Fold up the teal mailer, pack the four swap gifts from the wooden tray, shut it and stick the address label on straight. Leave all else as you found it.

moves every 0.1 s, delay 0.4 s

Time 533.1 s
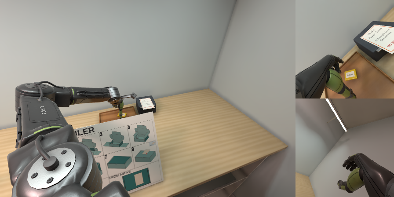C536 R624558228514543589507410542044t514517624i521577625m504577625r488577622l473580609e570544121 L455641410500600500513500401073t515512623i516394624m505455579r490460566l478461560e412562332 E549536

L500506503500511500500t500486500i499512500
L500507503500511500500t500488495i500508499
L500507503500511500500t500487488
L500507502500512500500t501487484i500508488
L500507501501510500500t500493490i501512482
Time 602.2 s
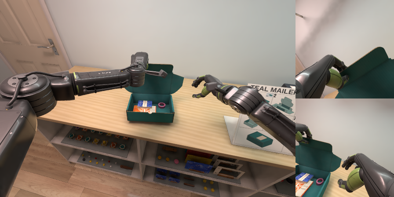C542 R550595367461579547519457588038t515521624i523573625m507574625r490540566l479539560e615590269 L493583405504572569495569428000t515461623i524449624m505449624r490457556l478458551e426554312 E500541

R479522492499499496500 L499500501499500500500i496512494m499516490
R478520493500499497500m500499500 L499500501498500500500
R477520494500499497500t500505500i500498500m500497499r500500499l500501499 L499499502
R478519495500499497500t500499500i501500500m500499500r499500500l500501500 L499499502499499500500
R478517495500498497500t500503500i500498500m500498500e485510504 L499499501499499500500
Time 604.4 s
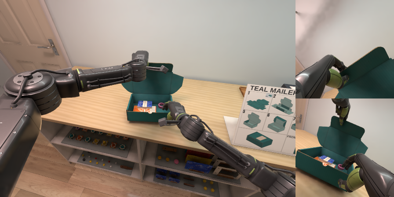C542 R520627363472585543506456590037t515521624i524573625m507573625r490540566l479539560e593612275 L494583408503576564496564424000t514461623i522449624m507449624r490457556l478458551e429553312 E500541

R497505501t500501500i500499500m500499500r500499500l500500501
Rt500506499i500496499m500496499r500500499l500500499
Rt500497501i500502501m500501501r500500501l500500501
Rt500501501i500497501m500496501
Rt500501501
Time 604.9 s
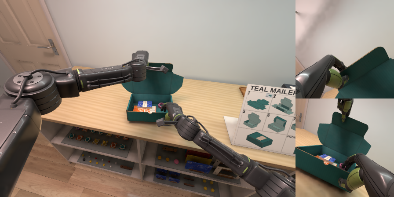C542 R518632365472585543505456590029t515525624i523569625m507570625r490541566l479539559e591614275 L494584407503576564496564424000t514461623i522449624m507449624r490457556l478458551e429553312 E500541

Rt500504500i500494500m500495500
Rt500505500i500494500m500495500
Rt500504499i500497499m500497499r500500499
Rt501512496i499493497m499493497r500500497l501500498
Rt500502499i500497499m500498499r500500499l501500500
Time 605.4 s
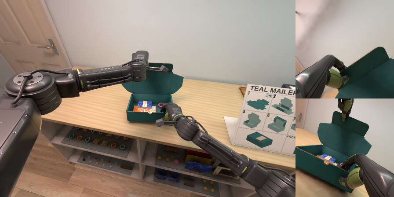C542 R518633366472585544505456590021t515529624i523565626m507565626r490540566l478539560e591614275 L494584407503576564496564424000t514461623i522449624m507449624r490457556l478458551e429553312 E500541

Rt500508498i500495499m500495499r500500499l500500498
Rt500501500i500499500m500499500r500500499 L499499499
Rt500502500i500499500r500501498l500500498
R500500499t500503500i500498500m500499500
R500502498t500504499i500497500r500501498l500500498 L499499498
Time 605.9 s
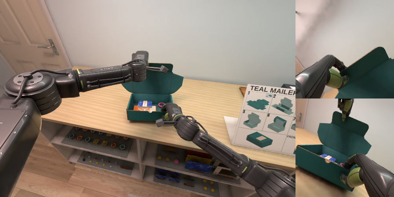C542 R518633366472585544505456590006t516537622i523557624m506558624r490540565l479539559e591614275 L494584407503576564496564424000t514461623i522449624m507449624r490457556l478458551e429553312 E500541

R499504497t500506498i499496499m500497499 L499499496
R499506496t501508498i499494499m500497499l500501499 L499499496
R499506496t501508497i499494498m500497499r500500499 L499499496
R500506496t501509497i499493498m500496499l501501499 L499500496
R500506496t501511496i499492497m499495498r500500499 L499500496
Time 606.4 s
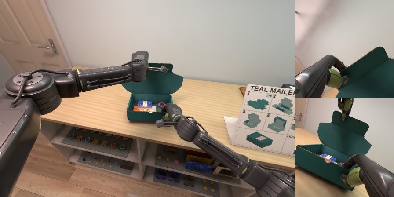C542 R518634365471585544506456590002t516539623i524556625m506555624r490541562l479539556e591614275 L494584407502576564496564424000t514461623i522449624m507449624r490457556l478458551e429553312 E500541

R500504497t501512496r500500499l500500499 L499500496
R500502498t501513496i498491497m499494498r500500499 L499501496
Rt501514495r500500499l500500499 L499501497
Rt502515494i497490496m500493497r500501499
Rt502517493i498488495m500492496r499501499 Li498511495m498517489
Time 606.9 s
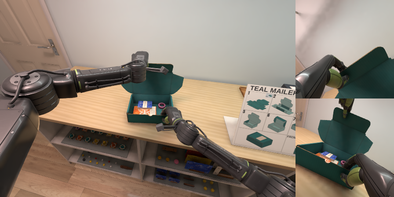C542 R518637364472585544505456590000t516540623i524555625m506554624r490541561l479541555e591616273 L494583405503576565496565424000t514461623i522449624m507449624r490457556l478458551e428553312 E500541

Rt502518492i498488495r499500499l500500499
Rt502519492m500491496r500500499
Rt502520491i497487495r500500499
Rt502521490m499491495r500501499l500501499
Rt502522490i496486494m498490495r500501499
Rt502523489m498490494
R500498499t502524488i496485493m499489494r500500499
hold
Rt503526487i496484492r500500499l500500499
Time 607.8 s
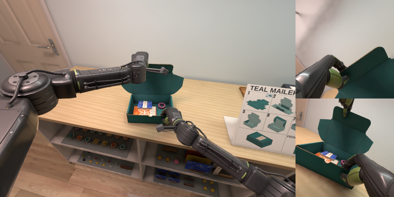C542 R518638364472585544506456590000t516541623i525554625m507553624r490542559l478540553e591616272 L494583405503576565496565424000t514461623i522449624m506449624r490457556l478458551e427553312 E500541

L498502499502499499500
R499499498 L498503498507499499500e499507500
R500500498m499488493r500501499 L497505498510500500500
L497507499511500500500
L497508499511500499500
L497509499511500499500t501478491
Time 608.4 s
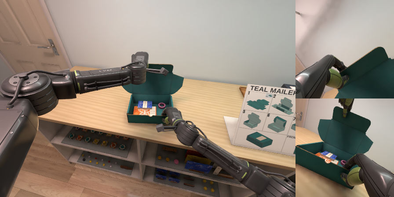C542 R518638364471585544505456590000t515541623i520554625m506553624r490542557l478541552e591616272 L494584404503575567497567426000t514461623i522449624m506449624r490457556l478458551e427553312 E500541

L498510499511499499500
L498511500510499499500e505514500
L498512500509500500500
L498512500509500500500
Rm496487493 L498513500508499500500
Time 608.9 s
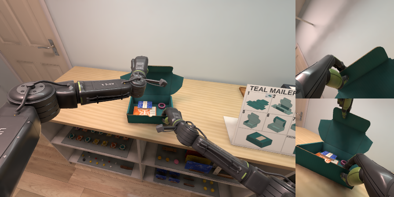C542 R518638364471585544505456590000t516541623i521554625m509553624r490543556l478541551e591616272 L494585404504559581497581441000t514461623i522448624m506449624r490457556l478458551e426560312 E500541

L498513500507499499500
L498513501507500499500
L498512501507500500500
L498511501506500500500
L497511500506500500500
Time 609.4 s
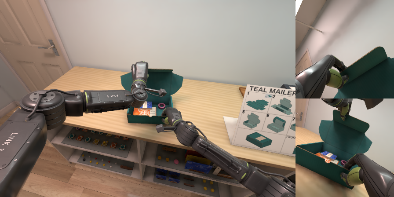C542 R518638364471585544505456590000t516541623i520554625m507553624r490543556l478541551e590616272 L494588405504545589498589455000t514460623i522448625m506448624r490457556l478458551e428567312 E500541

Rt503525488i500483492m504488493 L497509500505500500500
L498506500
hold
hold
Rt500525488i498484493m496487492
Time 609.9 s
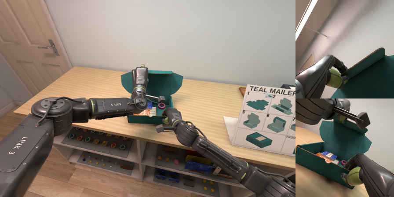C542 R518638364471585544505456590000t515542622i520554625m502553624r490543556l478541551e590616272 L494592405504532595498595469000t514461623i522449624m506449624r490457556l478458551e431573311 E500541

L498504500500499499500
L498506500502500499500
R499499499 L499507500504500500500
L499508500504500500500
L498508501504500500500
L498509501504500500500
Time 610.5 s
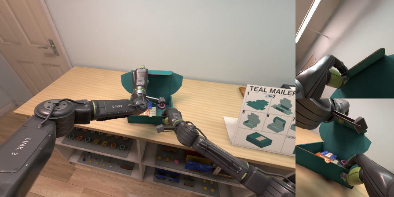C542 R519638364471585544505456590000t516542623i522554625m508553624r490543556l478541551e591616272 L494593405504529596499596471000t514461623i522449624m506449624r490457556l478458551e432575311 E500541

L498509501504500500500t501477489m499516490
L498509501504500499500
L498507501
L498505500500499500500
hold
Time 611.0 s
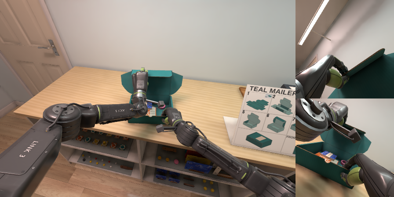C542 R518638364471585544505456590000t516542623i522554625m508553624r490543556l478541551e590616272 L494595406505520598499598480000t514462623i522449624m506449624r490457556l478458551e435579310 E500541

L498504499499500500500
hold
hold
L498501495497500500500
L497498491e490493502
L497497489497500500500
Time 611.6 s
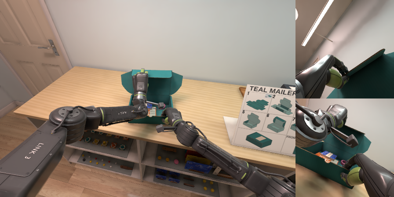C542 R518639364471585543505456590000t516542623i522554625m508553624r490543556l478541551e590616272 L494596406504516599499599484000t514462623i522449624m506449624r490457556l478458551e438581310 E500541

L497497488496500500500
L497496487496500500500m499515491
L497497487
Rt500524488m497486492 L498497487498500500500
L498498487497500500500
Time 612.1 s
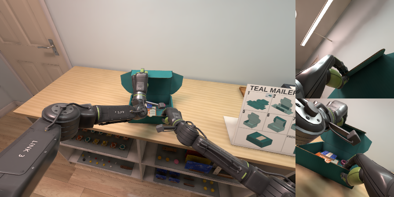C542 R518638363471585543505456590000t516542623i522554625m508553624r490543556l478541551e591616272 L493594403505518598499598482000t514462623i522449624m506449624r490457556l478458551e434578310 E500541

L498498486
Rm496485491 L499499486498500500500
L499500488e496497500
L499500490499500500500t501482493i499507497m499511494
Ri499485493m498486492 Lt500493498i500503499m500504498
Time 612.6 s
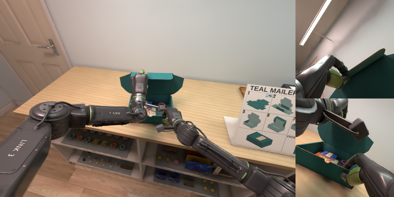C542 R519638363472585543505456590000t516541623i522554625m509553624r490543556l478541551e591616272 L493593395505524597499597476000t514462623i522449624m506449623r490457556l478458551e428576310 E500541

L499499498t500501500i500499500m500499500
Lt500503500i500497500m501497500
Ri496489496m501489494 Lt500505500i500495500m500495500
Lt500508500i501489501m500488501r500501502l501502502
Lt501505501i501487501m500487501r500502506l500501503
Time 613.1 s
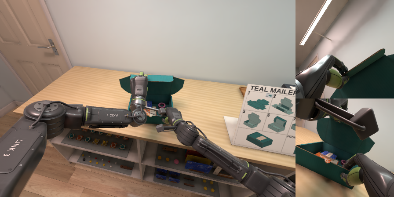C542 R519638363472585543505456590000t516541623i524554625m505552624r490543556l478541551e591616272 L493593391505525597499597475000t514463624i523449624m506449624r490457556l478458551e425575310 E500541

Rt499525488i496487494m498487492 Li501488501m500488501r500500505l501502506
Lt501505501i500490500m500493501r500501503l500500504
Lt500507500m500495500r500500502l500500502
Ri497486493m502490494 Lt500506500i500498500r500500502l500500502
Lr500500502
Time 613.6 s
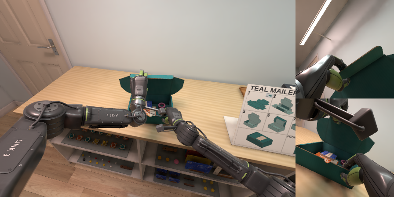C542 R519638363472585543506456590000t517541623i524554626m508552624r490543556l478541551e591616272 L493593391505526597499597474018t514470624i523438625m506437625r490459559l479459553e425575310 E500541

Lr500500502
Ri498484493m499487492 Lr500500502l500500501
Lr500500502l500501501
Lr500501501
Lr500501501
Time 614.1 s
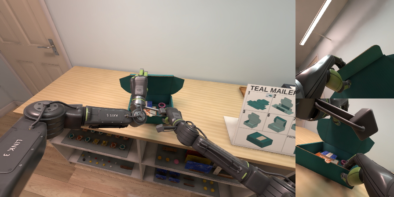C542 R519638363472585543505456590000t515541623i522554625m506553625r490543556l478541551e591616272 L493593391505526597499597475034t515477624i524429625m506429625r490459564l479460558e425575309 E500541

Rt500518492i499486494m498489494
R500498499t500506498i500496498m499496498
R500497500t500499500i500501500m500501500
Rt500497500i500503500m501503500
Rt500496500i499505500m501505500
Rt500486500i500512500m500514499r500498503l500500501
Ri501511500m500513500r500499503l501498505
Rt500491501i502508500m500509501r500498506l500499504
Rm499503501r500499503l500499502
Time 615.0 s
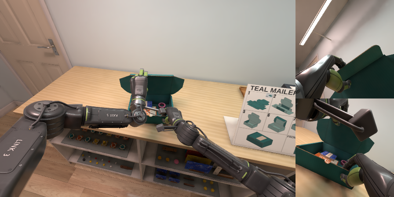C542 R519637364472585543505456590003t515538623i522556625m507555625r490543556l478541551e591616272 L493593391505525597499597475034t515477624i524429625m506429625r490460566l478461559e425575309 E500541

Rl501498503
R499498498t500499500i501502500m499501500r500500502l501499503
R501490494l501500504
R503481491t500497500i500502500m500503500r500500502l500500502 L499498498499500500500t500501500i500499500m500499500
R507478491m500502500r500500502l500500501 L498496492498500500500
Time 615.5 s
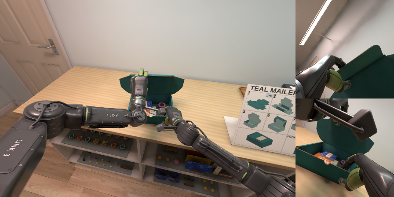C542 R519637364472585544505456590028t515525624i523568625m507569625r490541562l478540555e591616272 L493593391505525597499597475034t515477624i524429625m506429625r490460566l478461559e425575309 E500541

R510480492i500501500m500502500 L498494486497500500500t500502500i500498500m500498500
R514482494500500501500i500501500r500500502 L497493484497500500500
R519483496501500502500t500499500r500499501 L497492483497500500500t500502500i500498500m500498500
R524483497501500503500i500501500e522484493 L497492482496500500500i500499500
R526484497501500503500 L495492482495500500500
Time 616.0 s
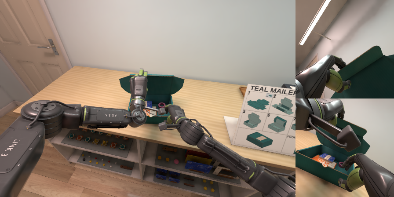C542 R520631361472585544506456590033t515523624i523571625m506571625r490541564l479539559e594614272 L493593389505527596499596473035t515478624i524428625m506428625r490460566l478461559e424575309 E500541

R528483498501501503500 L488491482493502498500e480489495
R526482500t500499500i500501500m500501500 L479491482491503495500
R524477504501500503500 L472492485489504494500
R522473507501500504500t500498500i500501500m500502500 L469493489488505494500e462485482
R521471513501501503500i500501500 L470493494489505494500
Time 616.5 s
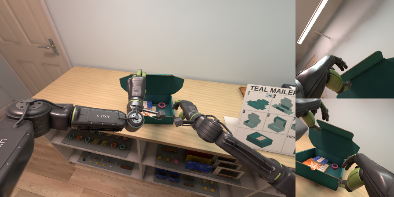C542 R532622359468584545507455589035t515522624i524572625m506572625r490540566l479539559e604607268 L491589380505534594499594466039t514480624i524426625m506425625r490460566l478461559e418572308 E500541

R521470518501501503500i500502500 L472494498490504494500
R518473521501500503500i500501500m500501500 L474496500490504495500
R513476522502500503500 L475495501490504495500e475485481
R509480523502501503500 L475495502490504495500
R505484524 L475497503489504495500
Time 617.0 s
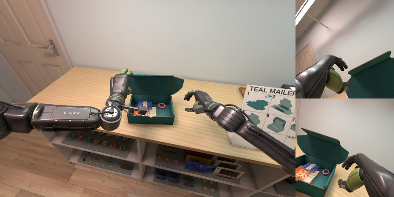C542 R545610363464581547511454588038t515520624i524573625m506574625r490540566l479539559e614597266 L478587374516551585504585448040t514480624i524426625m506425625r490460566l478461559e399565300 E500541

R501486526500500502500 L474497504489504495500
R498488528 L475497503491504495500
R495490531501501501500 L484498501495502496500
R494493530501501501500
R496495518501500501500
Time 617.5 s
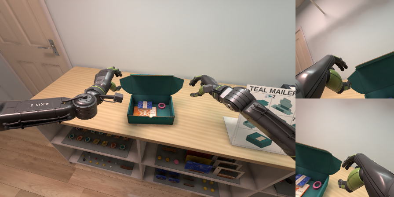C542 R552598378460578548514453587040t515520624i524574625m506575625r490540566l479539559e613591272 L463586375529566570508571430040t514480624i524426625m506425625r490460566l478461559e385559289 E500541

R499497505
hold
hold
hold
hold
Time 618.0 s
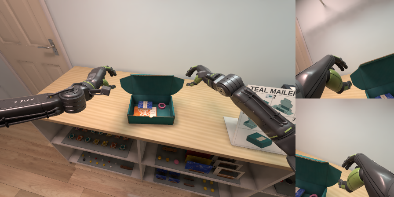C542 R550594391458577548515453587040t515520624i524574625m506575625r490540566l479539559e606590283 L458586375534569564509566425040t514480624i524426625m506425625r490460566l478461559e381557283 E500541

L500500500
hold
hold
hold
L500498499
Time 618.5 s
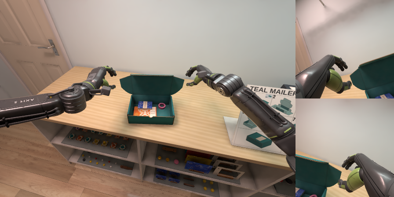C542 R550594391458577549515453587040t515520624i524574625m506575625r490540566l479539559e605590283 L458586375533569564509566425040t514480624i524426625m506425625r490460566l478461559e381557284 E500541

L500498502499500501500
L500497507499499502500e505501506
Re501498502 L501496512499499502500e507507508
L501495517498498502500e509511510
L501494519497498503500e512514512
L501495521495498502500e513518513
L500497522494499501500e515520513
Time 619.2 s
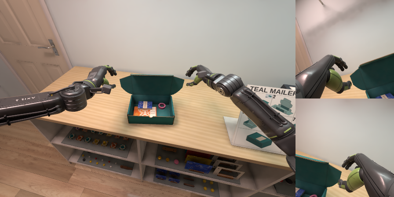C542 R550594391458577549515453587040t515520624i524574625m506575625r490540566l479539559e605590283 L458585377532570564508565425040t514480624i524426625m506425625r490460566l478461559e382557285 E500541

L499500521493499499500e516523512
L497503520492500498500e516525511
L496507517491502496500e516526509
R500498498 L496508514492502495500e516526507
L495509511493502494500e516524505
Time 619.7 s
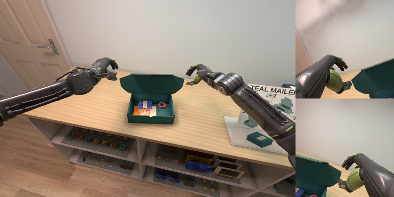C542 R550594391458577549515453587040t515520624i524574625m506575625r490540566l479539559e606589283 L459583388528576559508559420040t514480624i524426625m506425625r490460566l478461559e387564291 E500541

L494512509493503494500e514523503
L494511507494503494500e512519502
L495511504496502494500e510516501
L496507502498501496500e507511500
L498503500499501498500
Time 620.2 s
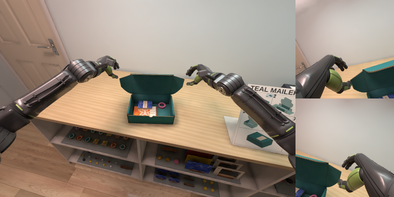C542 R550594391458577549515453587040t515520624i524574625m506575625r490540566l479539559e606589283 L457588397536582545510544411040t514480624i524426625m506425625r490460566l478461559e396578295 E500541

hold
hold
hold
hold
hold
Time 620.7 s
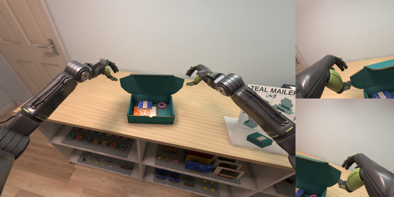C542 R550594391458577549515453587040t515520624i524574625m506575625r490540566l479539559e606589283 L455593400544582537510537408040t514480624i524426625m506425625r490460566l478461559e399585295 E500541

hold
L500499498
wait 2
R499500501i500499500m500499500 L500500499i500501500
R496504511496499500500t500504500i500498500m500498500 L503504502499501500500m500501500
R494508522491498500500t500500501i500501500m500499500 L506509506497502500500t501499500m500499500
R493509523490497500500t500505500i500498500m500498500 L507512508497501500500t501494499i500502500m500502500r500500499
R493510518491497500500t500501500i500498500m500498500 L507512507498501500500t500497500i500503500m500504500r500499500
R493508510494499500500t500506499i500497500m500497500 L506511504t500493499i500504500m500503500r500500499
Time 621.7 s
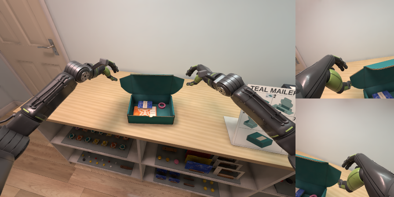C542 R550594391458577549515453587039t515520624i524574625m506574625r490540566l479539559e606589283 L455593400544581537510537408040t514480624i524426625m506425625r490460566l478461559e399585295 E500541

R493507504t500501500i500497500m500497500 L506509502t500499500m500503500r500500501
R494508502t500506499m500498499 L505509501500500500500t500496500i500503500r500501500
R495510502t500501500i500497500m500497500 L505510501t501490498i499506499m500505499r500500497l501499498
R495509501t500505499m500497499 L505510501t500499500i500502500m500501500r500499500l501500500
R495508500t500499500m500499500 L505508501t501492498i500505499m500505499r500499499l500500499
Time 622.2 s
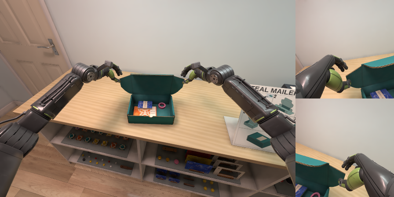C542 R546600401456583534512467594032t515524624i524571625m506571625r490540566l479539559e597584293 L459600403545583533507533406032t515476624i524429625m506429625r490460566l478461559e404586297 E500541

R498504499t500505499i500497499m500498499r500500499 Lt499505502i501498501m500500501r500500502l500500502
Rt500497501i500501500m500501501r500501500 L501500498i500498500m500500501l500500501
Rt500503500i500498500m500499500 Lt499506501
R500499499t500501501i500497501m500497501r500500501 Lt500496500i500505500m500505500
Rt500503500m500496500 Li500504500
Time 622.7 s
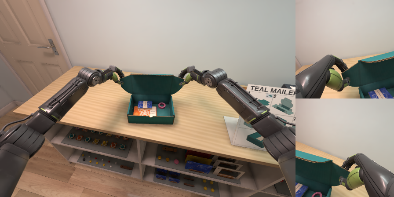C542 R543605402456583534512468594024t515529624i524568625m506567624r490540566l479539559e594587294 L462605405545583532507533406021t515469623i523435625m506432624r490459565l479461559e407588298 E500541

Rt500503500i500495500m500496500 Li500505500m500505500
Rt500501500i500498500m500499500 Lt500497499m500502499
Rt501510497i499494498m500495498r500500498l500500499 Lt501490497i499505499m500505498r500500498l500500498
Rt500501500i500498500m500497500r499500500l501500500 Lt500497499i500501499m500502499r500500499l500500499
Rt500506498i500496499m500497499r500500499l500500499 Lt501492498i499504499m500504499r500500498l500500498
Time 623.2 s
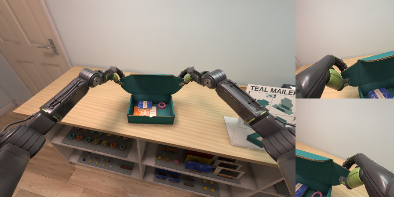C542 R543606403456583534512467594020t515530624i524565626m506565625r490540566l479539559e594587294 L462606404545583533507533406020t515470624i524436625m506435625r490460566l479461560e407588298 E500541

Rt501512496i499493498m500495498r500500497l500501498 Lt501489496i499505498m500505498r500500497l500500497
Rt499500500i500499500m500499500r500500501l500500501 Lt499502502i501501501m500502502r500500501l500500501
Rt500505498i499497499m500497499r500500499l501500500 Lt499508502i501496501m500501502
Rt501515494i499491497m499493497r500501498l500501498 Lt500498499i500501499m500501499r500500502l500500502
Rt503523489i498488495m499489495r500500497l501500497 Lt502480492i498510496m499509495r500499498l500499498
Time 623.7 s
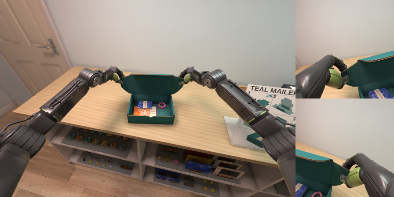C542 R543606403456583534512467594008t516536623i523559625m506560624r490540566l479539559e594587294 L462606404545583533507533406006t516462623i523441624m506441624r490460565l479461558e407588298 E500541

Rt503520490r500500497l501500498 Lt504470487i497516495m499513493r500500497l501500497
Rt503521490i498487495m500489495r500500497l501501498 Lt503475488r500500497l501499497
Rl500500498 Li498513495r500500497l501499498
Ri498486494m500489495r500500497l500500498 Li498514494m499512493r500500497l500500498
Rt502522490i497486494m499488495r500501497l500500498 Li498513494r500500497l500500498
